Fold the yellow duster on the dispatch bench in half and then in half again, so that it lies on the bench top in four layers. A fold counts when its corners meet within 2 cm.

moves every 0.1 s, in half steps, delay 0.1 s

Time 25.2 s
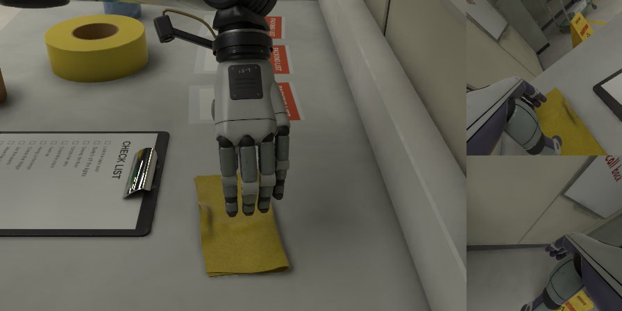C533 R425561288500600500570500428093t515490622i521603619m504605623r487605619l472601598e332513269 L500591375500600500492500600065t515492622i521412623m504412623r487412620l472412604e431548439

hold
L499508502
L499526502503502499500
L500540500
L498542499500502500500
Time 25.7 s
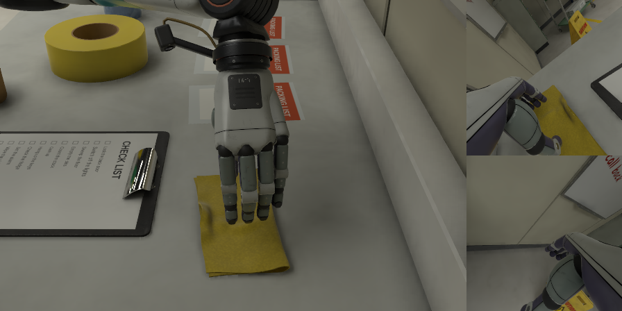C533 R425561288500600500570500428093t515490622i521603619m504605623r487605619l472601598e332513269 L500595375500600501493499600065t515492622i521412623m504412623r487412620l472412604e431549439

L497534501
L500518500498502499500
L500506500
hold
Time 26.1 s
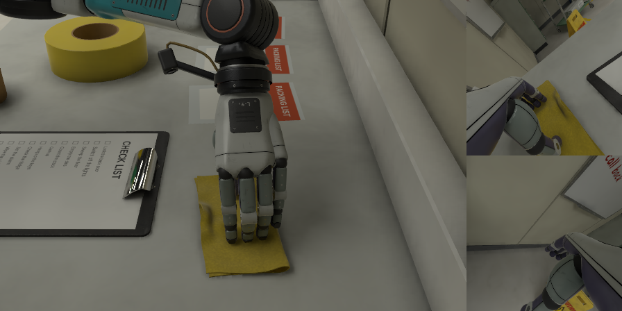C533 R425561288500600500570500428093t515490622i521603619m504605623r487605619l472601598e332513269 L500601375501600500494500600065t515493622i521412623m504412623r487412620l472412604e431552438

L500504500m501500500
L500506500
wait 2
Lt500497500i500503500m500504500r500503500l500497499
Lt500494500i500507500m500507500r500506500l500499500
Lt500491500i500510500m500510500r500509500l500503501
Lt500489500i500511500m500511500r500511500l500506502
Li500511500m500511500r500511500l500508502
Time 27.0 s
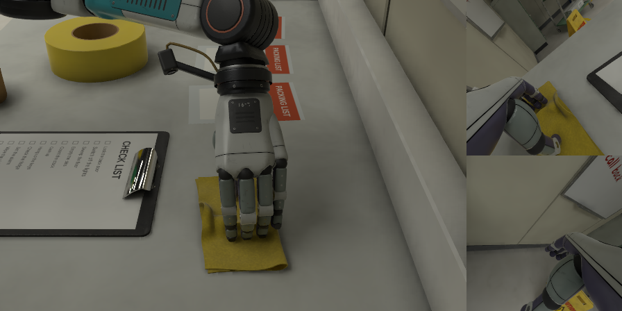C533 R425561288500600500570500428093t515490622i521603619m504605623r487605619l472601598e332513269 L500601375501600500494500600056t515489622i521418623m504418623r487417620l472411604e431552438

L499508502t500494500i500511500m500511500r500511500l500506502
Lt500495501i500511500m500511501r500511500l500507502
Lt500494501i500506500m500510501r500508500l500507501
L499506502t500493500i500506499m500504500r500506500l500509501
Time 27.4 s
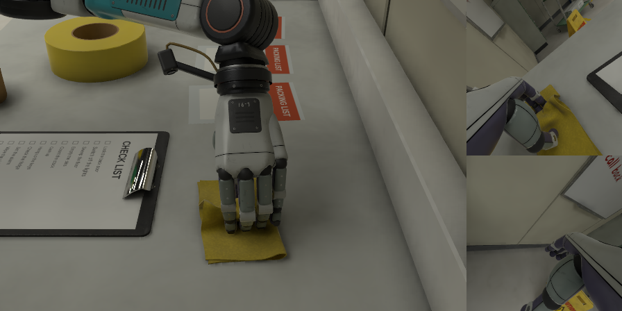C533 R425560288500600500570500428093t515490622i521603619m504605623r487605619l472601598e332513269 L500601375501600500494500600034t515481622i521432623m504432623r487431620l472420607e431552438

L499508502t501491500i500504499m500503500r500504500l500510501
Lt501490500l500509500
Lt501499499i500499500m499500500r500503500l500507500
Lt501495499i499502500m500502500r500506500l500507500
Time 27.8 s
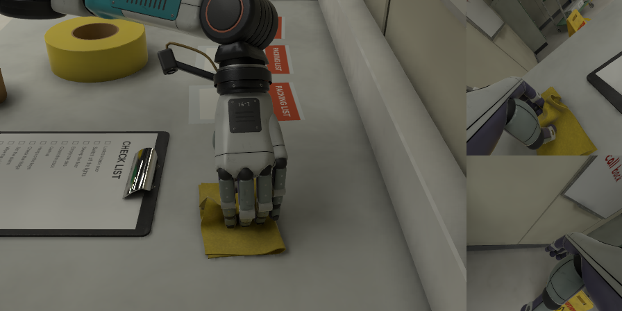C533 R425561288500600500570500428093t515490622i521603619m504605623r487605619l472601598e332513269 L500601375501600500494500600019t515472622i521438622m504438623r487438620l472431608e431552438

Lt501492497i499506499m500504499r500506500l500509500
hold
Lt501494498m500502500
L499504502502500501500t500497499i500503499m500501500r500502500l501502500
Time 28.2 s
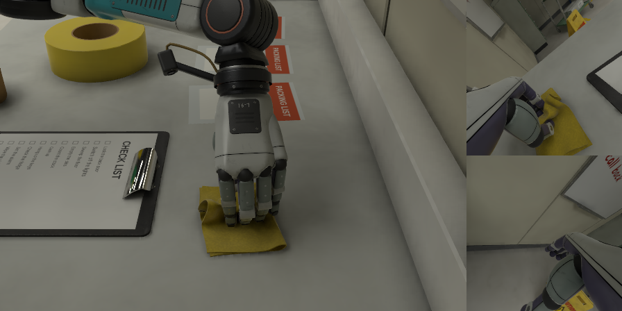C533 R425561288500600500570500428093t515490622i521603619m504605623r487605619l472601598e332513269 L500601375501600500494500600007t516465620i520442622m504443621r487444620l472441608e431552438

Lt500498500l501502500
L499504502t500498500
Lm500500501r500501500l500501500
Lt500498500i500502500m500501501r500501500l500501500
hold
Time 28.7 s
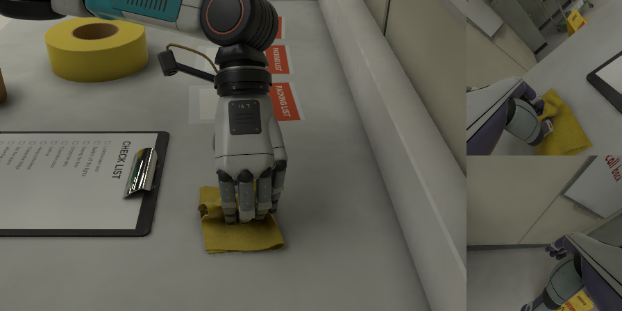C533 R425561288500600500570500428093t515490622i521603619m504605623r487605619l472601598e332513269 L500601375501600500494500600003t516462619i520445621m504445621r487446620l473444607e431552438

Lt500497500m500501501r500502500l500502500
Lt500495499i500504499m500503501r500504500l500503499
Ll500504499
Lt500494498i500505498r500503500
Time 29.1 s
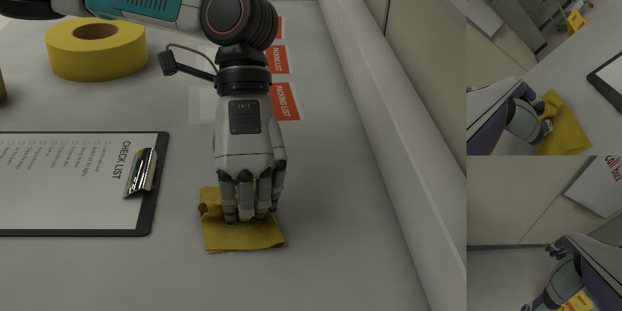C533 R425561288500600500570500428093t515490622i521603619m504605623r487605619l472601598e332513269 L500601375501600500494500600000t516462620i521445621m504447621r487448620l473446607e431552438

Lm500502499r500502500l500502500
L501496503
L501474503501500503500
L501450503503500502500i500505499m500502500
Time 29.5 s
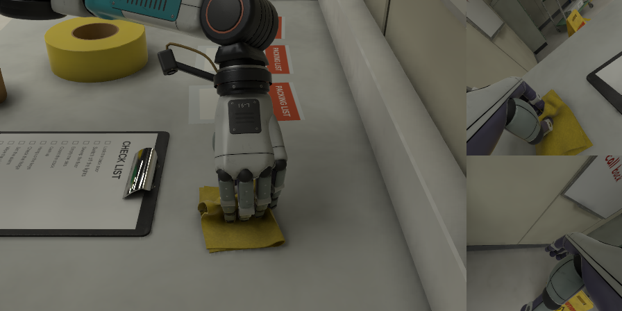C533 R425561288500600500570500428093t515490622i521603619m504605623r487605619l472601598e332513269 L500601375501600500494500600000t515462620i521446621m504448622r487451620l472449606e431552438

L499440504512500501500
L500442510521500502500
L501448520528500502500m500503499r500501500l500501500
L501460530532500503500t500496499i500503499m500502499
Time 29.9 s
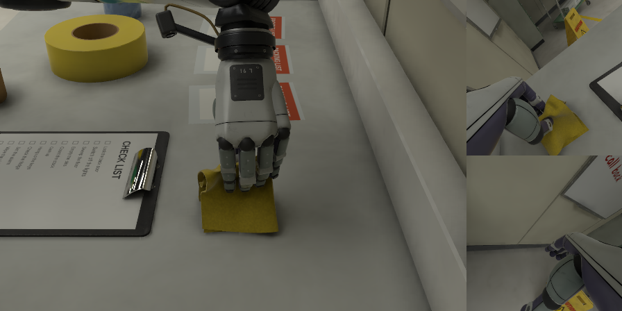C533 R425560288500600500570500428093t515490622i521603619m504605623r487605619l472601598e332513269 L500589376499600509494491599000t515462620i521447621m504448623r487451620l472449606e433548436

L501478534534500504500t500497500
L501494537537500503500t500498500i500502499
L503500538537500503500t500499500m500501500
L503502531530500501500t500499500i500501500
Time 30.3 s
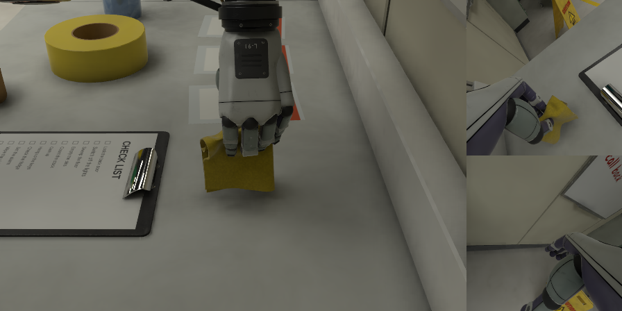C533 R425561288500600500570500428093t515490622i521603619m504605623r487605619l472601598e332513269 L500584385497594534495466594000t515462621i521447621m504449622r487452620l472450606e435545430

L500500517517500500500
Lt500499500
hold
hold
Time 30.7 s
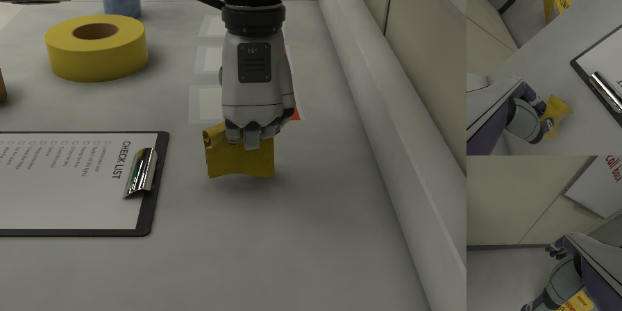C533 R425561288500600500570500428093t515490622i521603619m504605623r487605619l472601598e333513269 L501584390497588547494453588000t515463621i521447621m504449623r487452620l472450606e436544428

hold
Lt500499500
L499500494
L499502494
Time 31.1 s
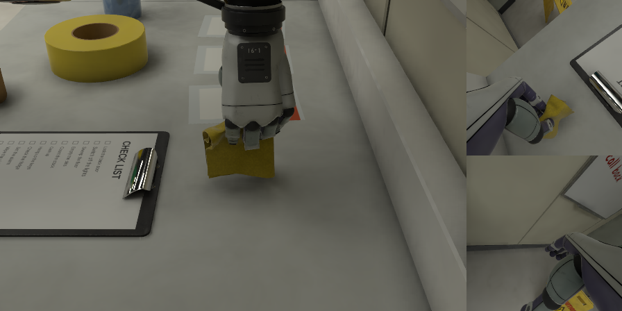C533 R425561288500600500570500428093t515490622i521603619m504605623r487605619l472601598e332513269 L501584390497588547494453588000t515463622i521447621m504449623r487452620l472450606e436544428

Lm500501500
hold
hold
hold
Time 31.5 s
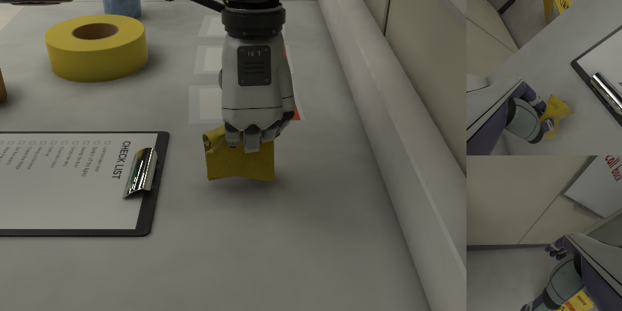C533 R425561288500600500570500428093t515490622i521603619m504605623r487605619l472601598e332513269 L501584389497588547495453588000t515463622i521447621m504449623r487452620l472450606e436544427

Lm500501500
hold
hold
hold
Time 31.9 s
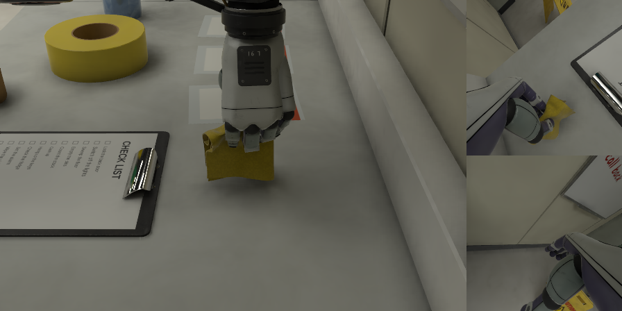C533 R425561288500600500570500428093t515490622i521603619m504605623r487605619l472601598e332513269 L501584389497588547495453588000t515463622i521447621m504449623r487452620l472450606e436544427

hold
hold
hold
hold
L500506483513500502500
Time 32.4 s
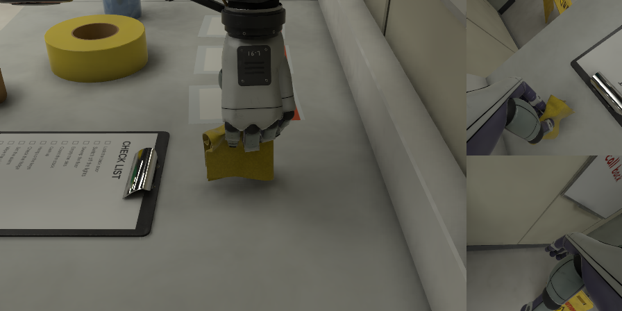C533 R425561288500600500570500428093t515490622i521603619m504605623r487605619l472601598e332513269 L501584389497588547495453588000t515464622i521447621m504449623r487452620l472450606e436544427

L501514467523500501500
L500518454517502500500
L500520454
R502498501 L503524456
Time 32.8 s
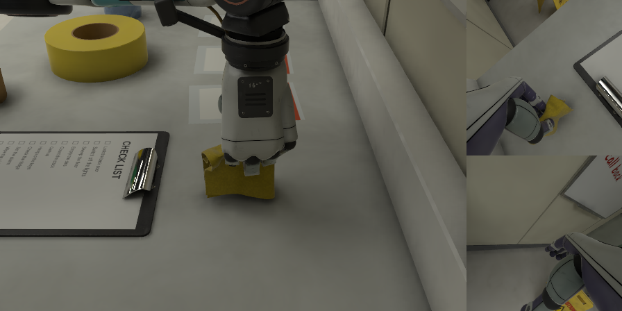C533 R424561288500600500570500428093t515490622i521603619m504605623r487605619l472601598e332513269 L501587382497582557496443582000t515464622i521447621m504449623r487452620l472450606e438545419

L505530457
L502530458
L502528462
L501524470500500500500
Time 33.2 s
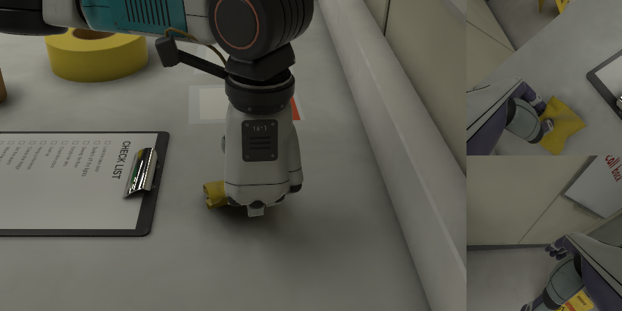C533 R425561288500600500570500428093t515490622i521603619m504605623r487605619l472601598e332513269 L502594372497582557495443582000t515464622i521447621m504449623r487452620l472450606e439547410

R499498502 L501518477
R499498502 L499508487
R498498503 L497500501
L497498505
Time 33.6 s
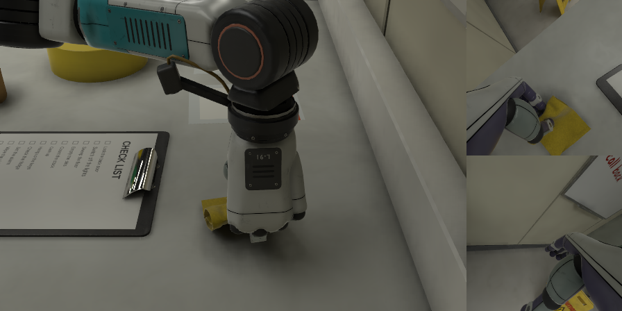C533 R425561288500600500570500429093t515490622i521603619m504605623r487605619l472601598e333513269 L502597368496582557495442582000t515464622i521447621m504449623r487452620l472450606e439548404

R498500499 L499498497
R499500497 L500498493
R498500499 L499498494
R497498501
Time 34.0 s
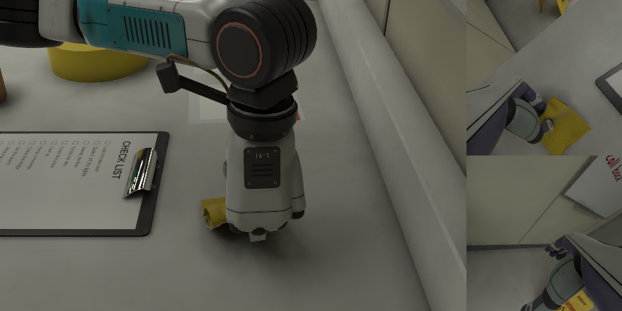C533 R425561288500600500570500428093t515490622i521603619m504605623r487605619l472601598e333513269 L502597368497582557495443582000t515464622i521447621m504449623r487452620l472450606e439548405

hold
hold
L502500508
R501500503 L502498511
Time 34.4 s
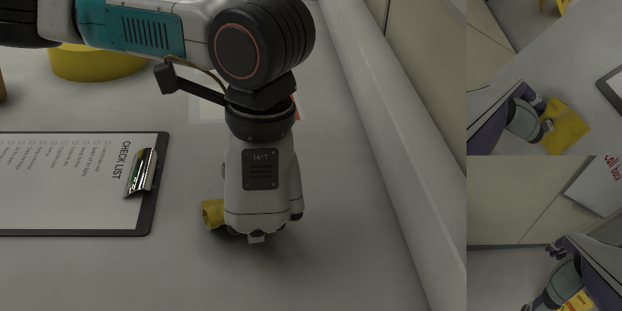C533 R424561288500600500570500428093t515490622i521603619m504605623r487605619l472601598e332513269 L502597367497582557496443582000t515464622i521447621m504449623r487452620l472450606e439548404

L500498510
R498498499
hold
hold
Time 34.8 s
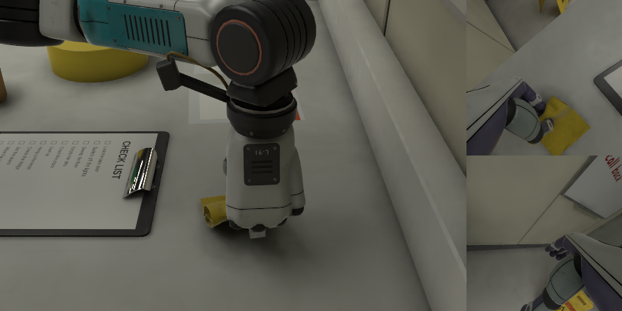C533 R425561288500600500570500428093t515490622i521603619m504605623r487605619l472601598e332513269 L502597369497582557495443582000t515464622i521447621m504449623r487452620l472450606e439548406

L499498502
hold
L498496499t500499500i500499500m500499500r500497500l499497501
L499492497t500497500m500497499r500493501l500495501
L500490493t500501500i500494501m500492499r500490500l500490502
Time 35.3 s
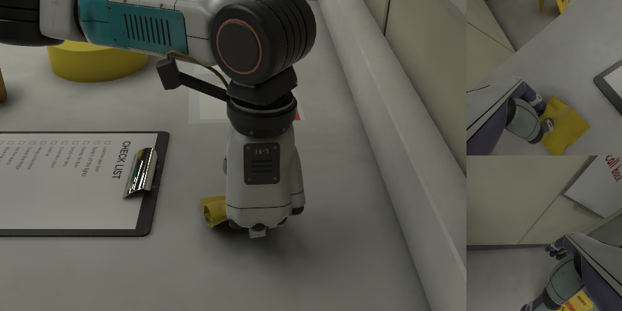C533 R425561288500600500570500428093t515490622i521603619m504605623r487605619l472601598e332513269 L502597369497582557495443582000t515464622i521447621m504449623r487452620l472450606e439548406

L501490488t500497500i500497501m500496500r500495499l500494501
L500492486t500501500i500495501m500495500r500494499l500493501
L501492481i500499500m500498500r500497500l500497500
R501500503 L501490477496498499500t500505500i500496501m500495500r500494500l500493500
